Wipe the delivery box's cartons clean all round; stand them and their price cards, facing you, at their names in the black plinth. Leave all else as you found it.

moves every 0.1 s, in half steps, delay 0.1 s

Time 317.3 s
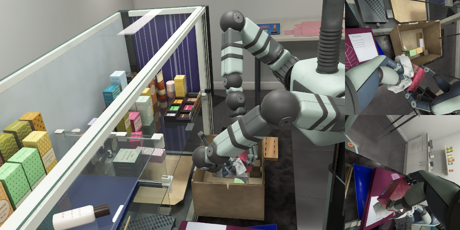C529 R544692503469594487557508418067t514499605i517579606m503578605r489578602e547589571 L533689496580518558537410478000t510463604i518459605m503457607r490462602e558611439

L504498502
hold
hold
hold
L506500502
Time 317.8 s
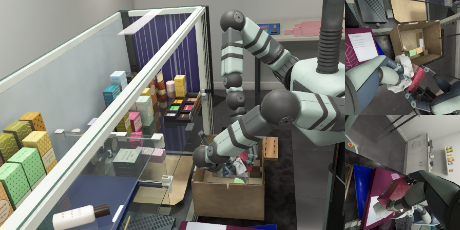C529 R544692503469594487557508418067t514499605i517579606m503578605r489578602e547589571 L533689496580518558537410478000t510463604i518459605m503457607r490462602e558611439

L508500505
L508500505
L511500507
L511502507
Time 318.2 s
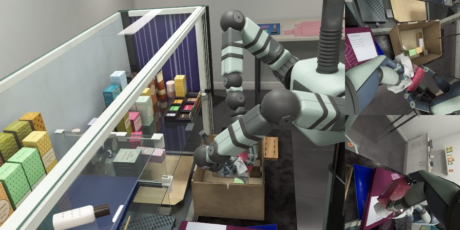C529 R544692503469594487557508418067t514499605i517579606m503578605r489578602e547589571 L534690497580518558537410478000t510463604i518459605m503457607r490462602e559611439

L511502507
L510502505
L510502505
R502498500 L502498500
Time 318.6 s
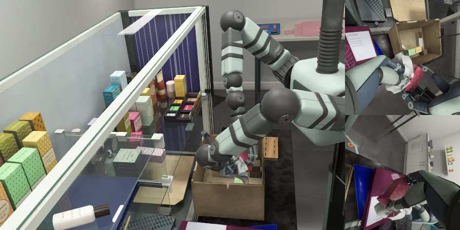C529 R545692503469594487557508418067t515499605i518579606m504578605r489578602e547589571 L536690498579518558537410478000t510463604i518459605m503457607r490462602e559610440

hold
hold
hold
hold
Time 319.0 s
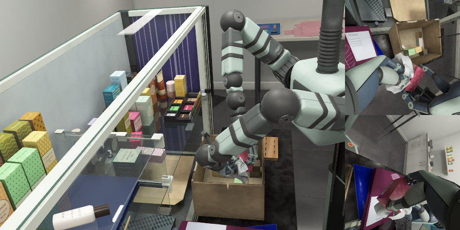C529 R545692503469594487557508418067t515499605i517579606m504578605r489578602e547588571 L536690498580518558537410478000t510463604i518459605m503457607r490462602e559610440

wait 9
L495504514502500498500
L486508525
L482508529
L486508525
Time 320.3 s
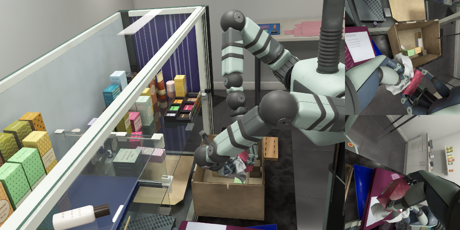C529 R545692503469594487557508418067t515499605i517579606m504578605r489578602e547588571 L533691501580517558535409477000t510463604i518459605m503457607r490462602e556614442

L504510502500498500500
L522510476
L529508464
L529510462
